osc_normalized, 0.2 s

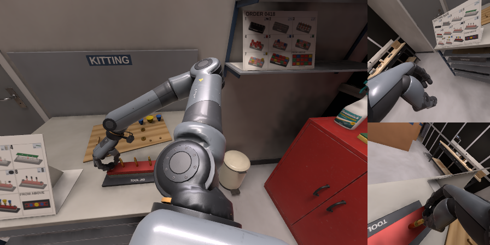R 452 -358 929, -1 0 -100, 68 73 -1, 18, tips 16 29 123, 25 63 124, 6 65 124, -14 43 57. L 449 301 1129, 0 0 -100, -96 29 0, 32, tips 17 -22 124, 26 -71 124, 6 -71 124, -13 -40 67. Base. Head -77 36. Camera 68 -84 1415, 18 -79 -59, -98 -22 0

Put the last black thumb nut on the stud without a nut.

[0.006, 0.005, 0.014, -0.003, 0.002, 0.073, 0.65, -0.003, -0.100, 0.025, 0.000, 0.038, 0.007, 0.000, 0.064, 0.019, 0.000, 0.000, 0.000, 0.000, 0.000, 0.000, 0.000, 0.000, 0.000, 0.33, 0.000, 0.000, 0.000, 0.000, 0.000, 0.000, 0.000, 0.000, 0.000, 0.000, 0.000, 0.000, 0.000, 0.000, 0.000, 0.000, 0.000]
